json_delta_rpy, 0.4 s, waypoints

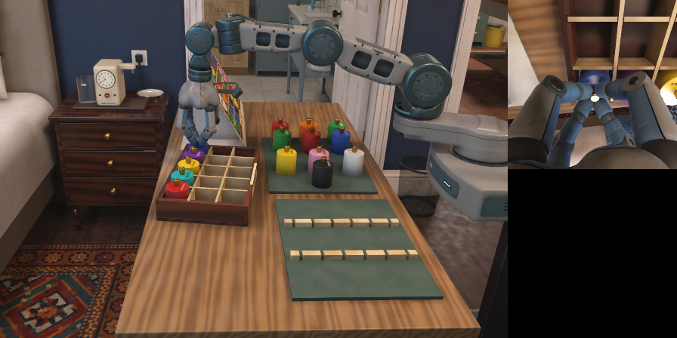R 764 -129 85, 5 -1 -100, 80 60 4, 7, tips 0 -13 155, 17 0 154, 0 13 155, -11 0 155. Base. Camera 684 1111 585, -5 -90 -43, -100 4 2

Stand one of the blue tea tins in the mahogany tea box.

{"arm": {"grip": 0.14, "thumb": {"thumb_x": 0.0, "thumb_y": -10.9, "thumb_z": 0.5}, "index": {"index_x": 10.8, "index_y": 0.0, "index_z": 1.3}, "middle": {"middle_x": 0.0, "middle_y": 10.2, "middle_z": 0.6}, "ring": {"ring_x": -13.6, "ring_y": 0.0, "ring_z": 0.4}}}
